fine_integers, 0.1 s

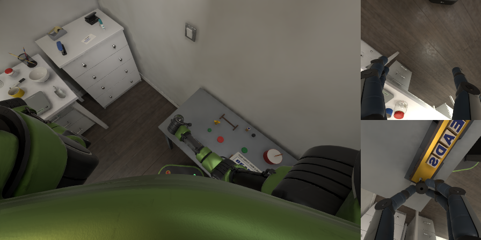R 426 46 83, 0 0 -100, -100 7 0, 17, tips 0 -18 145, 12 17 147, -12 16 146. L 251 742 262, 0 0 -100, -100 0 0, 126, tips 0 75 145, 12 -74 147, -12 -74 147. Base. Camera 91 8 1029, 39 3 -92, 8 -100 0
42603,4552,8261,-21354,23007,35,1667,0,-1757,14496,1151,1682,14655,-1152,1559,14635,25095,74167,26189,22193,-22194,5,12610,0,7518,14543,1151,-7409,14653,-1152,-7409,14653,0,0,0

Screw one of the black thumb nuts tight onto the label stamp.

42567,3662,7993,-21346,23006,40,169,0,-966,14184,1151,933,14422,-1151,1057,14410,25076,74154,26204,22205,-22206,3,12610,0,7520,14542,1152,-7410,14652,-1151,-7410,14652,0,2,1
